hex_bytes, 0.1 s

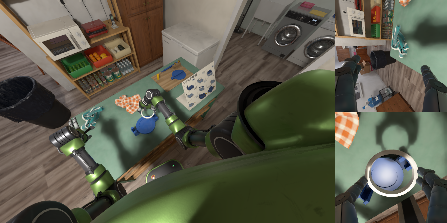R -164 801 450, 0 100 0, 99 0 11, 105, tips 0 -60 146, 12 62 147, -12 61 147. L -543 670 255, -53 58 62, 37 82 -44, 126, tips 0 75 145, 12 -74 147, -12 -74 147. Base. Camera 945, 0 87 50, 100 0 0

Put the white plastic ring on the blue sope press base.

7A67BF8577FF8017E3494800800800800800800800800800800800800800800800000800800800800800800800800800800800800
